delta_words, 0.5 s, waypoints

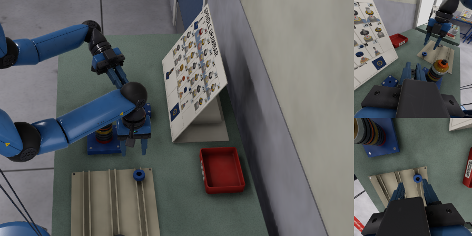R -52 1202 1035, 0 100 1, 99 -1 14, 49. L -101 1156 1270, 54 34 -77, -82 0 -57, 14. Base. Camera 2175, 5 71 70, 100 -6 0

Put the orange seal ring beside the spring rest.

R left 52 up 67 away 66 tipaway 0 L right 0 close 14 B500500500
